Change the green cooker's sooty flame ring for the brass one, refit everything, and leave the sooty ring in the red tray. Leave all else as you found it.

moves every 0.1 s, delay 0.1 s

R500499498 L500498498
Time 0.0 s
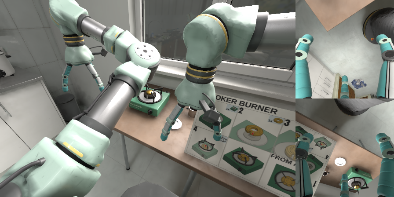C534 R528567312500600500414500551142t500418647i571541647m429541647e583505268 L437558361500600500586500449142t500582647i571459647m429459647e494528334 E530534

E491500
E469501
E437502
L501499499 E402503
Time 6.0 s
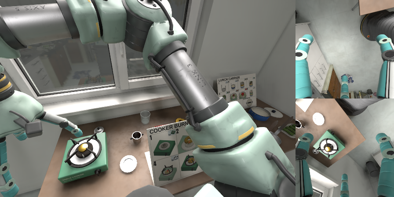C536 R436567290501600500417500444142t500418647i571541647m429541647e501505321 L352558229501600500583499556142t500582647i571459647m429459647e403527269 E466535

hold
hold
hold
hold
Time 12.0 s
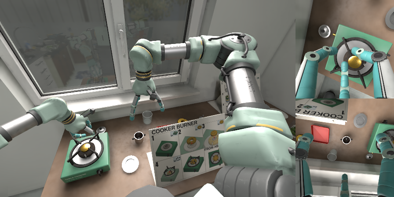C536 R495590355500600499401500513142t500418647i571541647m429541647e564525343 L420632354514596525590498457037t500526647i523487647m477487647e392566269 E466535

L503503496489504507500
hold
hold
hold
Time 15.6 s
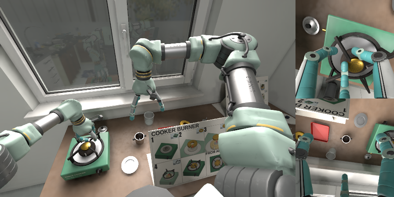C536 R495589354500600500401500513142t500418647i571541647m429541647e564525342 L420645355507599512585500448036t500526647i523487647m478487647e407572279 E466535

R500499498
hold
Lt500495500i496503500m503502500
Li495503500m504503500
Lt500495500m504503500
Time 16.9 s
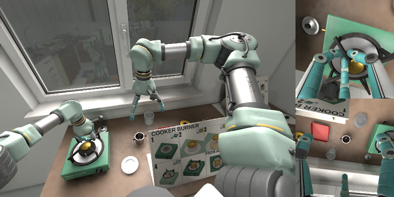C536 R495589354500600499401500513142t500418647i571541647m429541647e565525343 L420645355507599512585500448010t500514647i510494647m489494647e407572278 E466535

Lt500498499i496503499m501501499
Lt500486494i488508492m513508492
Lt500476487i478514481m524514481
Lt500470480i470519470m531519471
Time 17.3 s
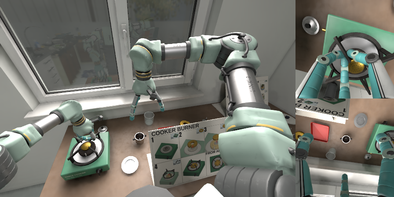C536 R495589354500600499401500513142t500418647i571541647m429541647e565525342 L420645355507599512585500448004t500514647i506496647m492495646e407572278 E466535

Lt500472481i471519472m530518472
L499498498t500473482i471518471
hold
hold
hold
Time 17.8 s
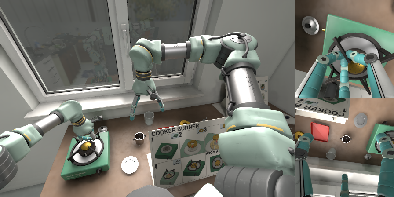C536 R495589354500600499401500513142t500418647i571541647m429541647e565525342 L420645355507599512585500448000t500511646i504496645m494496645e407573278 E466535

hold
hold
L500497497
L500496497
hold
L500497498
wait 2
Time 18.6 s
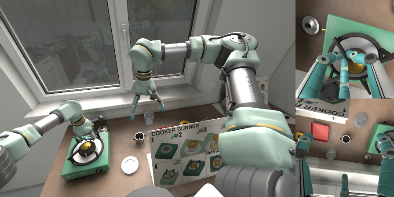C536 R495589354500600499401500513142t500418647i571541647m429541647e565525342 L420645355507599512585500448000t500511646i504496645m494496645e407572278 E466535

Rt500504500i497498500m503498500 L497491494506500497500
Rt500512500i490494500m510494500 L495484490512500493500
Ri490494500m510494500 L491477486517500490500
R497499497500499500500t500510500i491495500m509495500 L491475483519500488500
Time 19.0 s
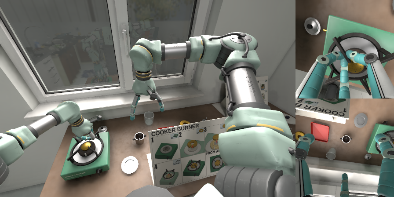C536 R495589354500600499401500513138t500423647i567539647m433539647e564525342 L419643354510598517585500448000t500511646i504496645m494496645e401572274 E466535

R487505496500494500500t500507499i491495499m509495499 L490473480521500487500
R475513495500486500500t500506500i491495500m509495500 L489473477523500485500
R457525493500477500500t500505500i490495500m510495500 L487473474525501484500
R443533491500470500500t500506500i490494500m510494500 L484473471526501484500
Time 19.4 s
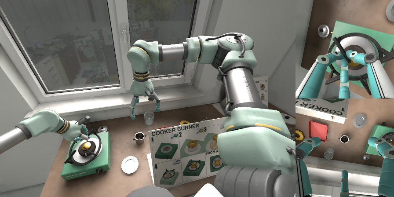C536 R490592354500600499400500503109t500435647i554531647m446531647e557526345 L416634348526587543585500448000t500511646i504496645m494496645e378575253 E466535

R434539489501466500500t500507500i490494500m510494500 L481473467528501483500
R432540488501464501500t500508500i490494500m510494500 L478470464529500482500
R432540489501463501500t500508500i490494500m510494500 L476464462528500483500
R432538491500463501500t500508500i491495500m509495500 L477457462524500485500
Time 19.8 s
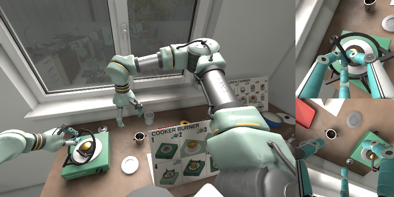C536 R472604351501600499405501469089t500442647i544525647m456525647e541531348 L411626340540565564585500447000t500511646i504496645m494496645e370583233 E466535

R431536491500462501500t500508500i496498500m504498500 L481448456516500491500
R431536490500463501500t500508500i496498500m504498500 L487445447508500495500
R432537490501463501500t500503500i499499500m501499500 L491453437
R434539490501463501500t500507499i488493497m512493497 L493467429
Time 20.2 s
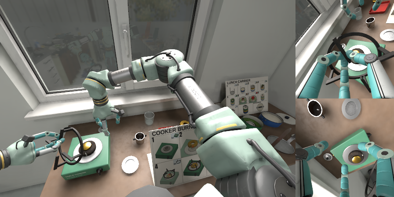C536 R448617349501600499427500431072t500452647i536521647m464521647e516539346 L404609326547544577585500448000t500511646i504496645m494496645e365584211 E466535

R436539490501464501500t500503500i499499500m501499500 L494479425
R439538489500466501500t500505500 L495484427i472518472
R450530491500472501500t500504500 L497488440
R464520494500480501500t500503500 L499492456
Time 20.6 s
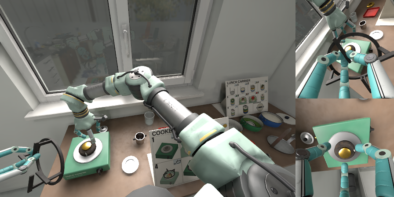C536 R423632345501600499467500406062t500458647i533519647m467519647e487555334 L401599299547543577585500448000t500511646i504496645m494496645e364574181 E466535

R481509498501488502500i501501500m499501500 L501495475
hold
hold
hold
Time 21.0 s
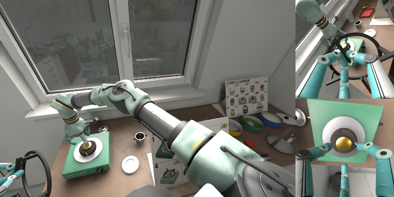C536 R415636345500600500481500402063t500460646i534520647m466520647e483558331 L400598291547543577585500448000t500511646i504496645m494496645e366572175 E466535

hold
hold
hold
R503498499 L502499500
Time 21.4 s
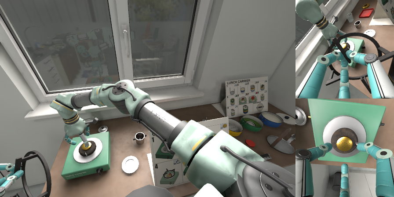C536 R415636344500600500481500402063t500460646i534520647m466520647e482558331 L400598290548543577585500447000t500511646i504496645m494496645e365572175 E466535

R504499500
hold
L502499500
hold
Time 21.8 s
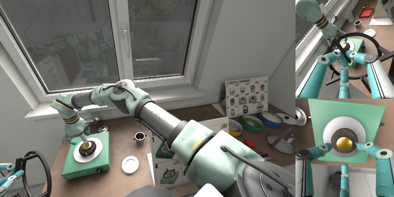C536 R415636345500600500481500402063t500460646i534520647m466520647e483558331 L400599291548543577585500447000t500511646i504496645m494496645e365572175 E466535

R502498499
hold
R502503499
R503512499
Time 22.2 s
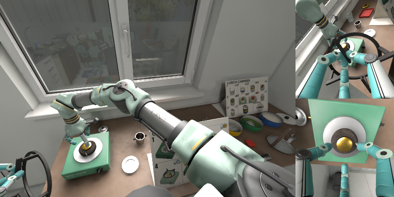C536 R415636345500600500481500402063t500460646i534520647m466520647e483558331 L400599291548543577585500447000t500511646i504496645m494496645e365572175 E466535

R503520499500500499500
R502522499
R501521499
R501518499
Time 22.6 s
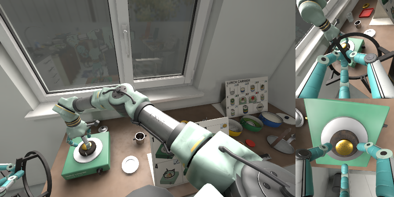C536 R415643345501600500481500402063t500460646i534520647m466520647e481563329 L400599291548543577585500447000t500511646i504496645m494496645e365572175 E466535

R501513498
R502507498
hold
hold
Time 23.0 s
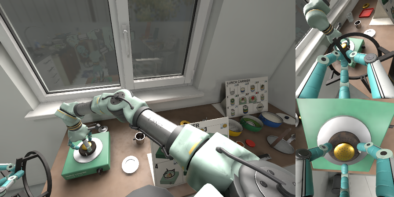C536 R415648344501600500481500402063t500460646i534520647m466520647e481566328 L400599291548543577585500447000t500511646i504496645m494496645e365572175 E466535

hold
Rt500504500i496498500m504498500
Rt500505500i495497500m505497500
hold
Rt500505500i495497500m505497500
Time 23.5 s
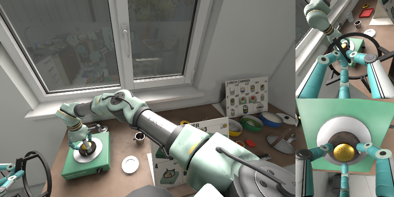C536 R415648344501600500481500402058t500463646i532519647m468519647e481566329 L400599291548543577585500447000t500511646i504496645m494496645e365572175 E466535

Rt500505500i495497500m505497500
hold
R502498499t500499500i495497500m505497500
Rt500499500i500500499m505497500
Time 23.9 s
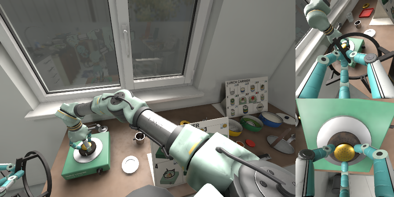C536 R415648344501600500481500402047t500468647i527516647m474515647e481566329 L400599291548543577585500447000t500511646i504496645m494496645e365572175 E466535

hold
Rt500502499i498498499m502499499
Rt500507498i490494497m507496497
Rt500512497i484491495m513493494
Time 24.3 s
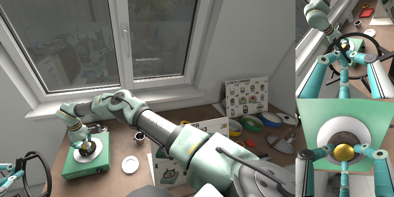C536 R415648344501600500481500402044t500467646i526515646m477514647e481566328 L400599291548543577585500447000t500511646i504496645m494496645e365572175 E466535

Rt500515496i482490493m516490492
hold
hold
R503487499
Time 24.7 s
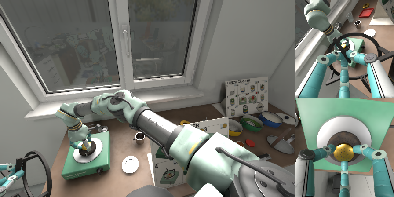C536 R415648344501600500481500402042t500468646i525515646m477513646e481566328 L400599291548543577585500447000t500511646i504496645m494496645e365572175 E466535

R506477498
R518474491
R532480482
R544488474
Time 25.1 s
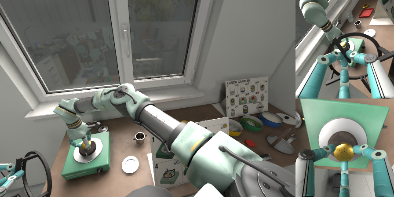C536 R418642343501600500481500402042t500468646i524515646m477513646e483561331 L400599291548543577585500447000t500511646i504496645m494496645e366572175 E466535

R553497467500500501500
R554507465
R543522472
R526530482
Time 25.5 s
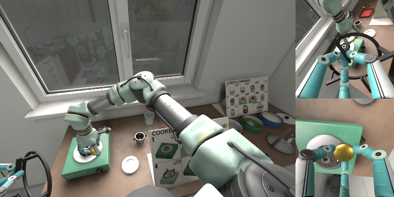C536 R436643331499600501481500402042t500468646i524515646m477513646e500555342 L400599291548543577585500447000t500511646i504496645m494496645e365572175 E466535

R512531492i484489493 L501498500
R504523498
R502512500
R501504500
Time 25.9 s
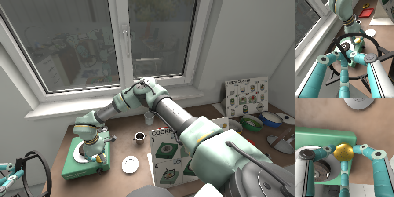C536 R438652330500600500481500402042t500468647i525515646m477513646e501561343 L400599291548543577585500447000t500511646i504496645m494496645e365572175 E466535

hold
hold
hold
R502501500t500509497i489493496m510494496
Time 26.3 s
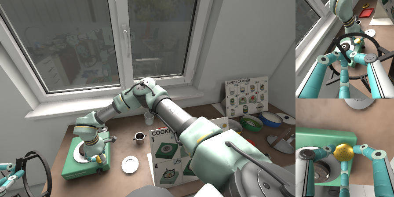C536 R438653330500600500481500402042t500468647i525515646m478513646e500562343 L400599291547543577585500447000t500511646i504496645m494496645e365572175 E466535

Rt500502499i497498499m502498499
R503501501t500499500i501500500m499500500
R503500501t500498500i502501500m498501500
R502499501t500497500i503502500m497502500
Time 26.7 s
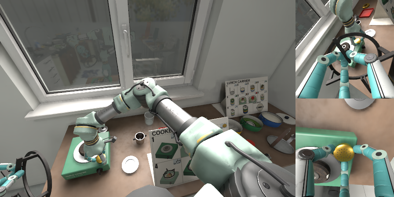C536 R438653330500600500481500402045t500467646i526515646m476514646e500562343 L400599291548543577585500447000t500511646i504496645m494496645e365572175 E466535

R501495500t500495500i505503500m494503500
R501484499t500487500i513507500m485509500
R499473500t500480500i519510500m480512500e499481500
R485468511t500479500i520511500m479513500
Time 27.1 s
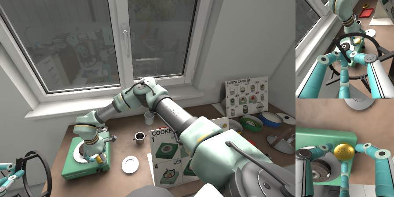C536 R438651330500600500481500402063t500458647i533520646m467519646e501561343 L400599291548543577585500447000t500511646i504496645m494496645e365572175 E466535

R468470523t500487500
R456481531
R453490532
R458501529
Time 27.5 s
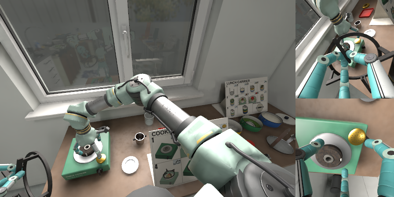C536 R427643338500600500481500402100t500441647i550529647m450529647e495557340 L400600291547543577585500447000t500511646i504496645m494496645e365572175 E466535

R468515522m499500500
R481525514
R492529506
R498523502
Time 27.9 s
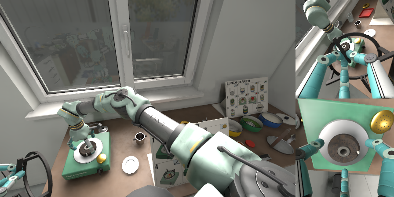C536 R416650345500600499481499402101t500441647i550529646m449529646e482567329 L401600291548543577585500447000t500511646i504496645m494496645e366572175 E466535

R501514500
hold
hold
hold
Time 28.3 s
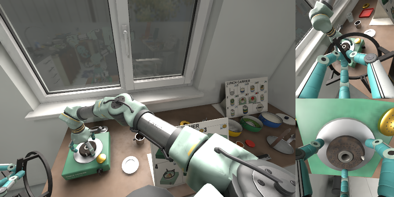C536 R416653346500600500481500402101t500441647i550529646m449529646e481570328 L400599291548543577585500447000t500511646i504496645m494496645e365572175 E466535

Rt500503500i497499500m502499500
Rt500505500i495497500m505497500
hold
Rt500503500i495497500m505497500
Ri495497500m505497500
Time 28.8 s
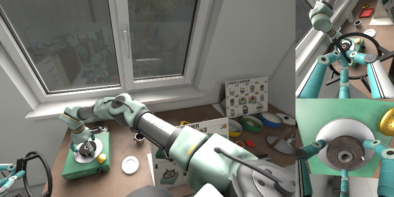C536 R416653346500600500481500402092t500446647i546527646m453527646e481570328 L400599291548543577585500447000t500511646i504496645m494496645e365572175 E466535

Rt500501500
R502498499t500502500i500500501m505497500
Rt500504500i501500500m500501500
Rt500505500m500501500
Rt500505500m499501500
Rt500502500i497499500m503498500
Rt500514498i481489497m519489497
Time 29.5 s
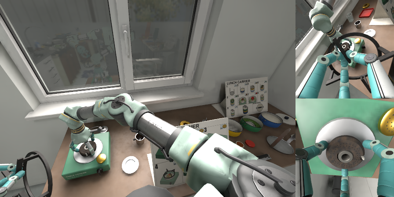C536 R416653346500600500481500402083t500451647i544525647m457525647e481570328 L400599291548543577585500447000t500511646i504496645m494496645e365572175 E466535

R502498499t500525494i467481491m533481490
Rt500531491i461477486m539478485
Rm538478486
R502498499t500530492
hold
Ri461478486
R502497499
R502489499
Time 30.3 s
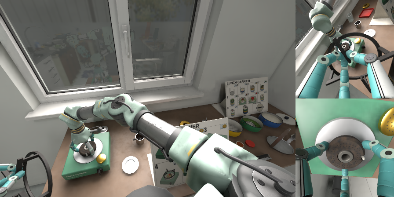C536 R416654346500600500481500402081t500453646i543525646m459525646e481570328 L400599291548543577585500447000t500511646i504496645m494496645e365572175 E466535

R503477499
R503468499
R504466500
R504475499
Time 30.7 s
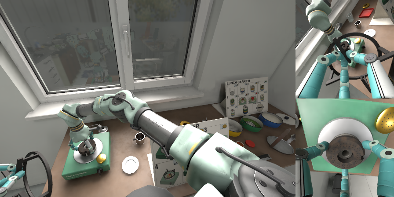C536 R416647345500600500481500402081t500453646i543525646m459525646e482564330 L400600291548543577585500447000t500511646i504496645m494496645e366572175 E466535

hold
R502494499
hold
hold
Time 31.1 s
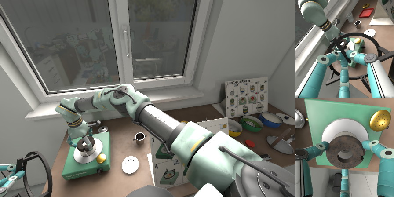C536 R416642346500600500481500402081t500453646i543525646m459525646e483562331 L400599291548543577585500447000t500511646i504496645m494496645e365572175 E466535

R512488501
R524480505
R544479511
R561486516499499500500
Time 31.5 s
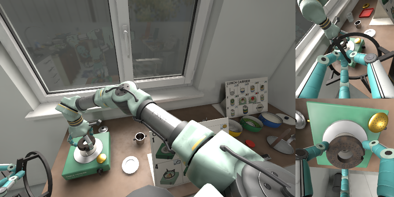C536 R419640346500600500481500402081t500453646i543525646m459525646e486559333 L401600291548543577585500447000t500511646i504496645m494496645e366572175 E466535

R575493519
R581496521499498500500
R581497521500498500500
R579497521
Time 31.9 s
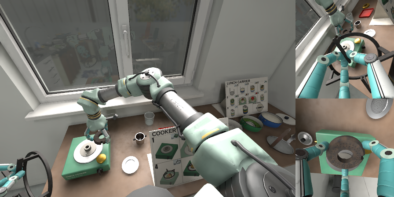C536 R444637353500600500482500402081t500453646i543525646m459525646e514551348 L400599291548543577585500447000t500511646i504496645m494496645e365572175 E466535

R577497520500498500500
R577497520
R578500520499498499500
R578501521
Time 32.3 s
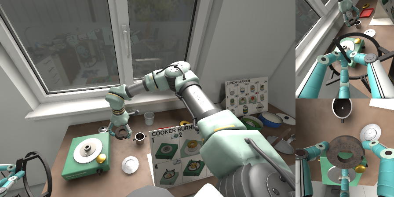C536 R470636360499600500484500401081t500453646i543525646m459525646e539549352 L400599290548543577585500447000t500511646i504496645m494496645e365572175 E466535

R579503521500499499500
R579503521500499500500e564499492
R580503522500498500500 Le499501504
R579503522e562509485
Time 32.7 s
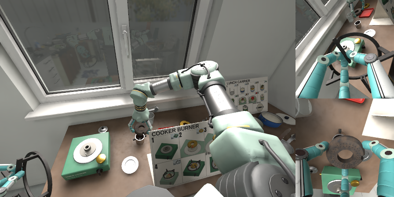C536 R497637368500600500486500401081t500453646i543525646m459525646e562548349 L400599291547543577585500447000t500511646i504496645m494496645e365572175 E466535

R579501522500498499500
R579504521e558517479
R574512518500498500500e548519480
R564522515
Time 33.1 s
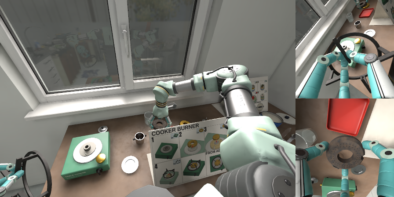C536 R523639376500600500488500401081t500453646i543525646m459525646e583553342 L400599291547543577585500447000t500511646i504496645m494496645e364572175 E466535

R543529510
R523529507
R508520503
hold
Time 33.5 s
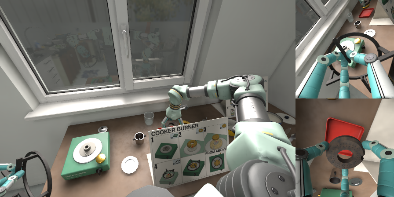C536 R537648379499600499489499401081t500453646i543525646m459525646e587557340 L400599291547543577585500447000t500511646i504496645m494496645e364572175 E466535

hold
hold
R500497498
R500500498i462477486m536476486
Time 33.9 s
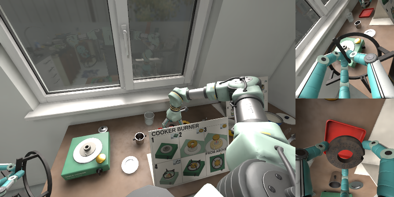C536 R538650380500600499489499401081t500453646i543525646m459525646e587559340 L400599291547543577585500447000t500511646i504496645m494496645e364572175 E466535

R499510498501500499500
R498523498
R499535498
R500539497
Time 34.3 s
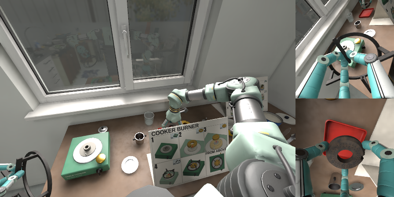C536 R537655379500600500489500401080t500453646i543525646m458525646e585561341 L400599291547543577585500447000t500511646i504496645m494496645e364572175 E466535

R501535496
R501528496
R501523497
R500520498
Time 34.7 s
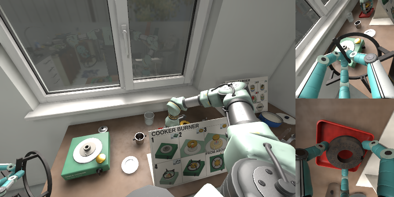C536 R538667379501600500489500401080t500453646i543525646m458525646e582566342 L400599291547543577585500447000t500511646i504496645m494496645e364572175 E466535

R500513499
hold
hold
hold
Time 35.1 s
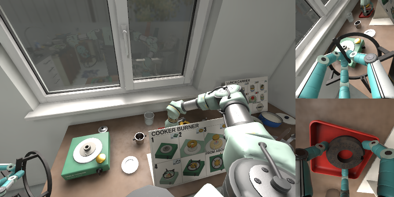C536 R538672379500600500489500401080t500453646i543525646m459525646e580569343 L400599291547543577585500447000t500511646i504496645m494496645e364572175 E466535

hold
R500502499t500515497i480488496m519488496
R500503499t500499500i500500501m500500501
Rt500499500i501501500m499501500
R501502499t500498500i502501500m498501500
